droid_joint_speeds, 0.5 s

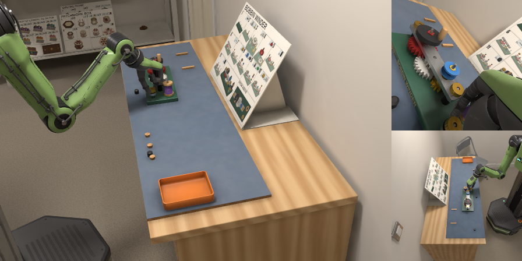R joints 14 -5 115 -93 -10, 520 -124 62, 0 -3 -100, 99 16 0, 9, tips 11 30 124, 19 63 125, 7 45 69, -10 41 62. Torso joints 700. Base. Camera -99 -1353 780, 45 70 -55, 82 -57 -6

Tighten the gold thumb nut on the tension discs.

[0.00, 0.00, 0.00, 0.00, 0.00, 0.83, -0.006, -0.031, 0.006, -0.002, 0.029, 0.006, 0.000, 0.000, 0.000, 0.000, 0.000, 0.000, 0.000, 0.000, 0.000, 0.000]
